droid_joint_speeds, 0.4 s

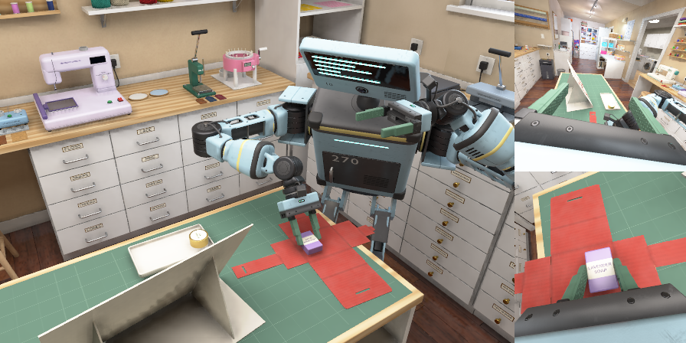R joints 121 46 -91 127 -117 58 43, 503 -81 31, 45 45 -77, 70 -71 -1, 47. L joints 123 43 -47 130 66 -54 -140, 457 44 383, 59 -80 -8, -80 -59 -8, 110. Torso joints 330. Base. Camera 1406 101 798, -80 -30 -51, -35 94 -1

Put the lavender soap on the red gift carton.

[-0.03, -0.01, -0.01, 0.00, -0.03, -0.01, 0.02, 0.63, 0.00, 0.00, 0.00, 0.00, 0.00, 0.00, 0.00, 0.00, 0.000, 0.000, 0.000, 0.000]
